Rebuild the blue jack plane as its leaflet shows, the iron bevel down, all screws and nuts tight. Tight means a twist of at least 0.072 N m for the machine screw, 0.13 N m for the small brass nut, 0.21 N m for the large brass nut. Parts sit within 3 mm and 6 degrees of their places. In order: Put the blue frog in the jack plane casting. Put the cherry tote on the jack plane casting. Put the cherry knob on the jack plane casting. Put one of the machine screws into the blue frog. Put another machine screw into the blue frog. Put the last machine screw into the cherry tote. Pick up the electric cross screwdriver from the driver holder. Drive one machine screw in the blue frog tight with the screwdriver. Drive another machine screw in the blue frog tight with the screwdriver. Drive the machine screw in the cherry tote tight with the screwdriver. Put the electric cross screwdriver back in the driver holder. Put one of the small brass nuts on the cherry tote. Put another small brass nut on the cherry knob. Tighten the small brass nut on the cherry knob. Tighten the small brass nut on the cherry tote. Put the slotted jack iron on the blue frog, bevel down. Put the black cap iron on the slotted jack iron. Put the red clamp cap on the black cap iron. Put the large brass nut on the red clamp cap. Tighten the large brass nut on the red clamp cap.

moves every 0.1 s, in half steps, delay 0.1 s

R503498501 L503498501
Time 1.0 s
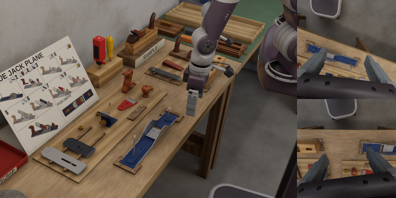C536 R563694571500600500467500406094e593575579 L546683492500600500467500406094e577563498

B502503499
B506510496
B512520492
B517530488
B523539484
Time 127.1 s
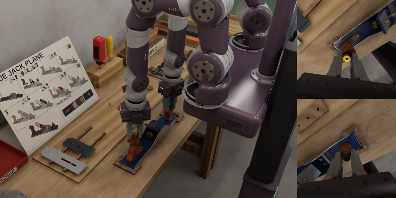C536 R532732549500600500572500570023e540605550 L498719493500600500595500530024e507593489

R503498501501406502500 L504498500500406500500
R502498499501448502500 L503498501500446500500
R502498499500484500500
hold
L502500499
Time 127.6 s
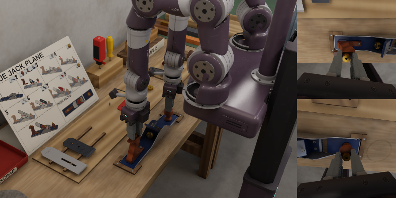C536 R531731550500600500524500597023e541605549 L499719493500600500565500576024e507592488

hold
hold
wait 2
R503500498
hold
hold
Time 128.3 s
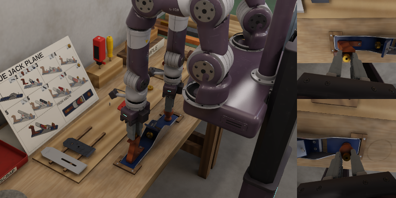C536 R532731549500600500525500597023e541605549 L498719493500600500566500575024e507593488

R503498501500500500488 L503498501500500500488
hold
hold
R502500499
hold
R502500499500532500500 L503498501500532500500
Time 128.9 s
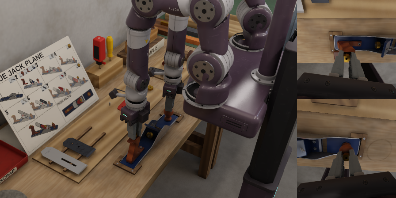C536 R532731549500600500525500597017e541605549 L499719493500600500566500575017e507593489

R502500499500578500500 L503498501500578500500
R502500499501604502500 L503498501501604502500
R502500499501610502500 L503498501501608502500
R502500499500610500500 L502498499500608500500
R502500499498608501500 L502498499498608501500
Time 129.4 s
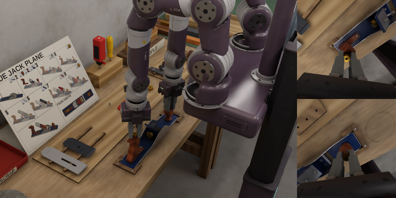C536 R532731549500600501587500550017e542605549 L499719493500600501600500506017e508593488

R503500501498608501500 L502498499498608501500
R503500501500610500500 L502498499500610500500
R503500501500608500500 L502498499500610500500
R503500501500608500500 L502498499500608500500
R503498501500608500500 L502498499498608501500
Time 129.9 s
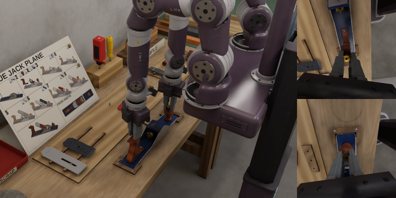C536 R532731549499600500587501451016e542605549 L499719493500600500555500417017e508593488

R503498501500608500500 L502498499499608503500e498500504
R504498500500608500500 L501498502500608500500
R504498500500608500500 L503498501500608500500
R503498501500608500500 L503498501500608500500
R502498499500608500500 L503498501500608500500
